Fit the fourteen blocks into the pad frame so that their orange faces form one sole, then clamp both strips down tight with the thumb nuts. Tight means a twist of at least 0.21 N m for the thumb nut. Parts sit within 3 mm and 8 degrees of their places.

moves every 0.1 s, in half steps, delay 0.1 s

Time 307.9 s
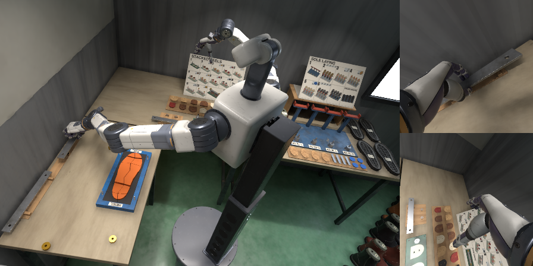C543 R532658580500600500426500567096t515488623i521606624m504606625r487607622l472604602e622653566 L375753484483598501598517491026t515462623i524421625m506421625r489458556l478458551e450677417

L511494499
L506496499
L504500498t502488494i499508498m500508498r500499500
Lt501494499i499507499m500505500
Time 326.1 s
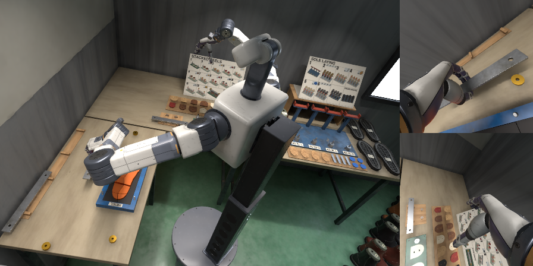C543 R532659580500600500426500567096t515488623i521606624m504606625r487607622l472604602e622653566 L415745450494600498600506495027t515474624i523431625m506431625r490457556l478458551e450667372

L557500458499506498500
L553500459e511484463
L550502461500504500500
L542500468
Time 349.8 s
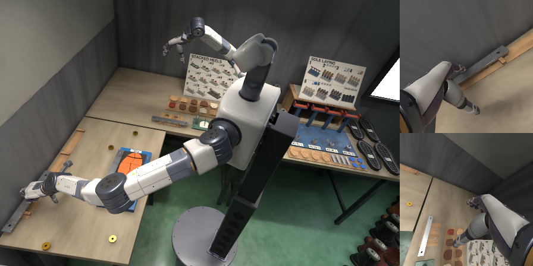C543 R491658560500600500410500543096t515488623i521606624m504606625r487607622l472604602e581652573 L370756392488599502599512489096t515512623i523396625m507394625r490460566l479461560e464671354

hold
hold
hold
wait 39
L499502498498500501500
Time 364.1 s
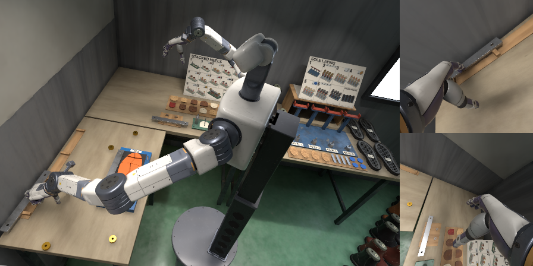C543 R491658560500600500410500543096t515488623i521606624m504606625r487607622l472604602e581652573 L375758391496600498599504489094t518496626i523386621m507388623r490460566l479461560e464670353

Lt501490499i500495497m500493498
Lt501492499i500497498m499494498
Lm498496499
Lt500498500m498498500
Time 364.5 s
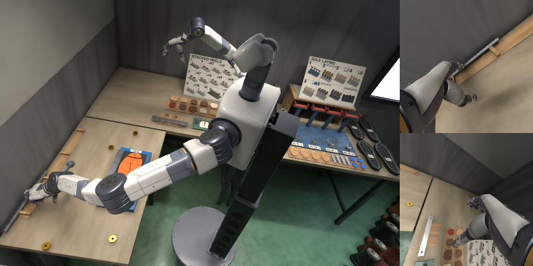C543 R491658560500600500410500543096t515488623i521606624m504606625r487607622l472604602e581652573 L375758391496600498599504489088t519484625i523382619m507380621r490460566l479461560e464670353

Lm498499500
Lt500501500m499498500
Lm499498500
hold
Lm500498500
Lt510495501i501495497m500497499r500500501
Lt537474493i502488492m500491496r500501513l500500502
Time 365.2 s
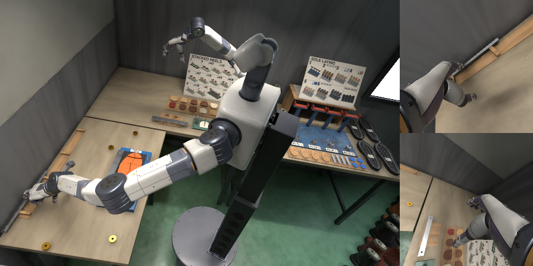C543 R491658560500600500410500543096t515488623i521606624m504606625r487607622l472604602e581652573 L375758391496600498599504489090t522482625i523381618m504374620r490460566l479461560e464670353

Lt548452477i503480484m500482490r497477546l497494527
Lt534437461i503480482m500481488r494427548l488463544
Lt499438456i502487487m500486490r493398512l476430527
Lt486459469i501493493m500492493r496427488l485426496
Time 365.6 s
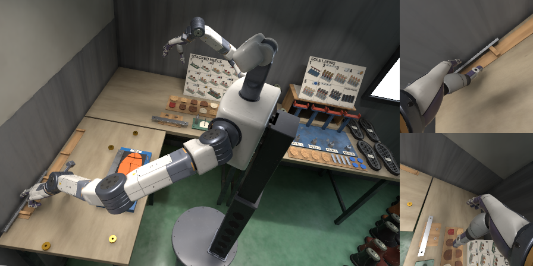C543 R491658560500600500410500543096t515488623i521606624m504606625r487607622l472604602e581652573 L375758391496600498599504489043t571415588i526362603m504353608r484389619l463424605e464670353

Lt491483485m500495495r499472484l496456483
Lt497498499i501500500m500502501r500497497l501487491
Lt497508511i502509508m500543520r501522513l501503502
Lt489515517i503515513m501594505r505574511l506535516
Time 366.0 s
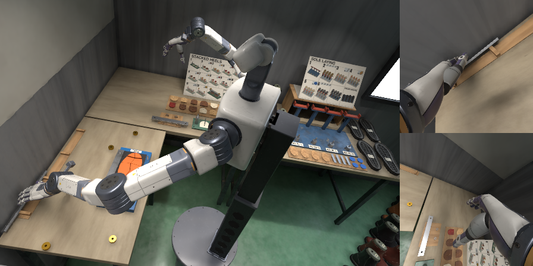C543 R491658560500600500410500543096t515488623i521606624m504606625r487607622l472604602e581652573 L375758391496600498599504489022t559400578i527362603m504363615r483368608l460382590e464670353

Lt480519516i502521515m501598458r507596472l515573500
Lt477515509i501516510m501558439r505569445l517571463
Lt487510505i500511506r502523448l504541452
Lt493503500i500509504m500500487l505507470
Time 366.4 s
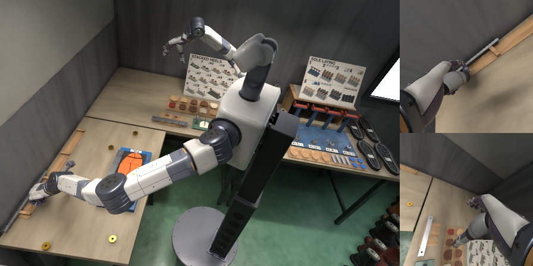C543 R491658560500600500410500543096t515488623i521606624m504606625r487607622l472604602e581652573 L375758391496600498599504489000t534420595i529384618m505461568r490464567l475464565e464670353

Lt499502501m500499496r500499492l503499491
Ll502499497
L499500498504500503500t500501500
L498500496504498504500
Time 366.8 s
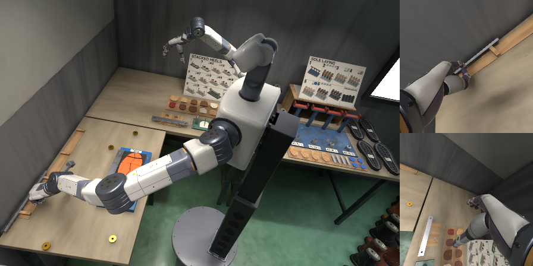C543 R491658560500600500410500543096t515488623i521606624m504606625r487607622l472604602e581652573 L375758391495600499599505489000t533421595i529390621m505460564r490463559l478462555e464670353

L496500493505498509500l500500499
L493502495502500513500
L489504492502500517500
L488508490503498519500
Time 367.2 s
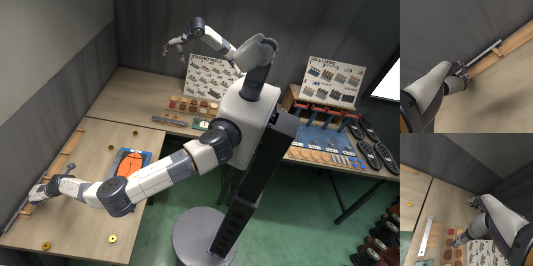C543 R491658560500600500410500543096t515488623i521606624m504606625r487607622l472604602e581652573 L374758390489599501599511489000t533421594i529390621m505460564r490463559l478462554e466671351

L486510489503498519500
L485512492502498517500
L484512495501500515500
L484512495500500513500
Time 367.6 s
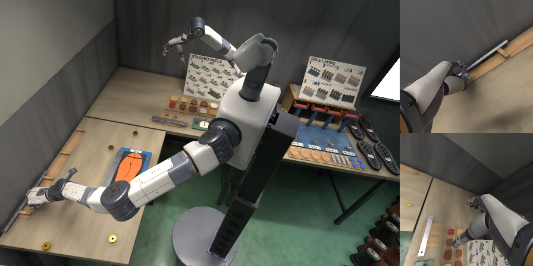C543 R491658560500600500410500543096t515488623i521606624m504606625r487607622l472604602e581652573 L370760388475597502596525491000t533421594i529390621m505460564r490463559l478463554e469678351

L487510497501500511500
L492510497
L493508499
L496506500
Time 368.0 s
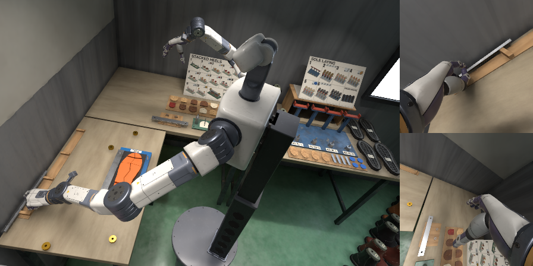C543 R491658560500600500410500543096t515488623i521606624m504606625r487607622l472604602e581652573 L368762388471596502595529491000t533421594i529390621m505460564r490463559l478463554e469682354

hold
hold
L500502500
hold
hold
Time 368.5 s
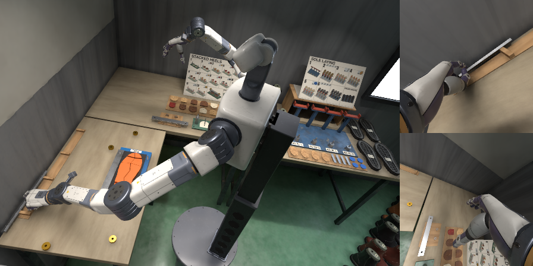C543 R491658560500600500410500543096t515488623i521606624m504606625r487607622l472604602e581652573 L368763388471596502595530491000t533421594i529390621m505460564r490463559l478463554e469682354

hold
L498500501
L496500502
L496500502
L496500502
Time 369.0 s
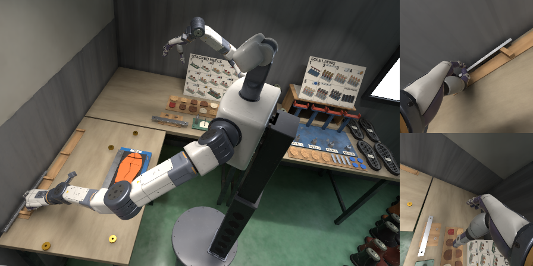C543 R491658560500600500410500543096t515488623i521606624m504606625r487607622l472604602e581652573 L367763388471596502595530491000t533421594i529390621m505460564r490463559l478463554e469682355

L496502502
L496504502
L496504502
L496504500
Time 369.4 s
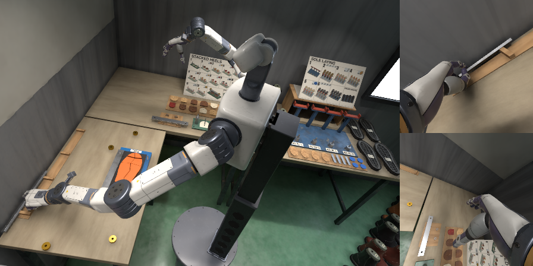C543 R491658560500600500410500543096t515488623i521606624m504606625r487607622l472604602e581652573 L366764388471596502595529491000t533421594i529390621m505460564r490463559l478463554e469682356

hold
L500504500
L502504499
L502504499
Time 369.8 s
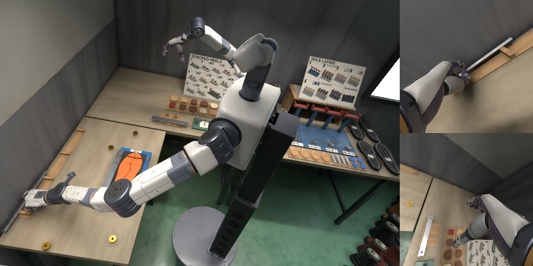C543 R491658560500600500410500543096t515488623i521606624m504606625r487607622l472604602e581652573 L366764388471596502595529491000t533421594i529390621m505460564r490463559l478463554e469683357

L500504500
hold
L500504500
L500504500
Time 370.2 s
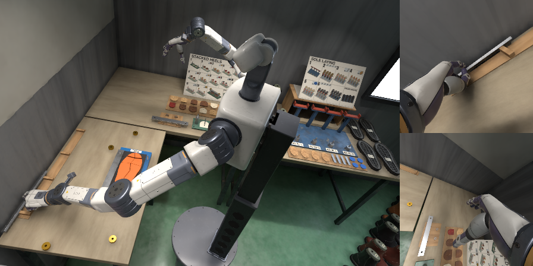C543 R491658560500600500410500543096t515488623i521606624m504606625r487607622l472604602e581652573 L366765388471596502595530491000t533421594i529390621m505460564r490463559l478463554e469683358

hold
hold
Li499502501
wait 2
L502502499
L502504499
L502504499i500503501
L503504501
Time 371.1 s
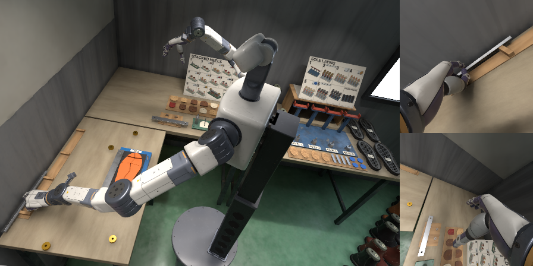C543 R491658560500600500410500543096t515488623i521606624m504606625r487607622l472604602e581652573 L366765388470595502595530491000t533421594i528389621m505460564r490463559l478463554e469684358

L504504500
Li500505501
L502504499500500500500i500506502
L502504499
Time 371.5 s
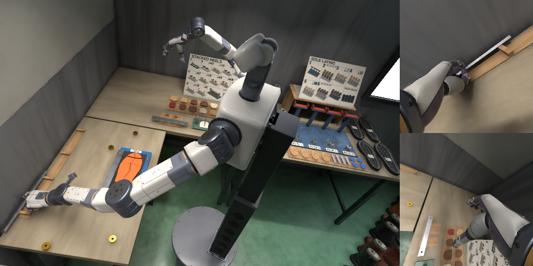C543 R491658560500600500410500543096t515488623i521606624m504606625r487607622l472604602e581652573 L367766388470595502595530491000t533421594i529387620m505460564r490463559l478463554e469684357

L504504500
L506502499i500507503
Li500508503
L504502500i500509503
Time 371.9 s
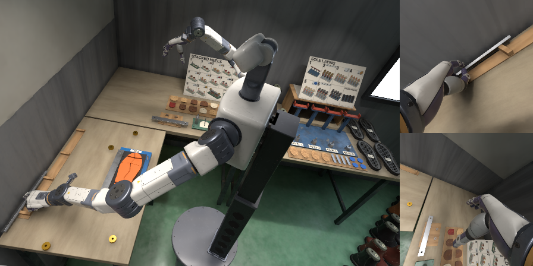C543 R491659560500600500410500543096t515488623i521606624m504606625r487607622l472604602e581652573 L367766388470595502595530491000t533421594i529386620m505460564r490463559l478463554e470685357

L505502502i499510504
L507502501i499511504
Li499512504
L506502499
